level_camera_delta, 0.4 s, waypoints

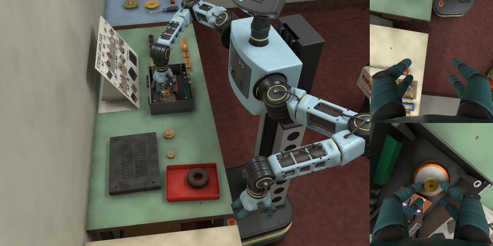R -139 1138 1274, 0 100 0, -76 0 -65, 34, tips 18 -25 131, 19 25 131, -19 25 131, -19 -25 131. L 167 1029 572, 0 100 0, 97 0 24, 76, tips 19 46 131, 19 -46 131, -19 -46 131, -19 46 132. Base. Camera 2030, -3 73 68, 100 4 0

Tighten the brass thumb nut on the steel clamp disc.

R494499480500369500500t500500500i500500500m500500500r500500500 L500500500500500500499t500499499i500500500m500500500r500500500 B500500500
